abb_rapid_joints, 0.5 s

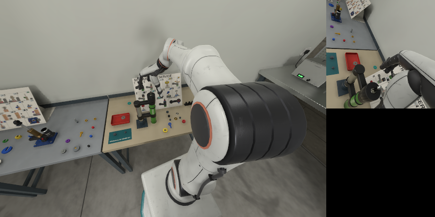R joints 15 -7 109 16 66 -82, 552 -13 1087, 1 0 -100, 82 57 0, 136, tips 22 -15 175, 33 147 177, 9 146 178, -14 57 94, -30 55 84. Torso joints 455. Base. Head -23 48. Camera 14 126 1521, 62 -26 -74, -39 -92 0
MoveAbsJ [15.3,-6.6,109.5,16.0,65.7,-82.1], vmax, fine, tool0;
g_MoveTo 136.3;
Set_thumb [22.0,-15.2,175.3];
Set_index [33.2,146.6,177.3];
Set_middle [8.8,146.0,178.4];
Set_ring [-14.2,57.0,94.0];
Set_little [-30.2,55.4,84.4];
Set_torso [455.0];
Set_base [0.0,0.0,0.0];
Set_head [-22.8,47.5];

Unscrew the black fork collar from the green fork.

MoveAbsJ [15.3,-6.5,111.7,17.7,63.4,-83.0], vmax, fine, tool0;
g_MoveTo 113.3;
Set_thumb [21.2,0.5,176.6];
Set_index [33.5,132.0,177.9];
Set_middle [8.8,134.4,178.2];
Set_ring [-14.3,57.0,93.7];
Set_little [-29.8,55.0,83.8];
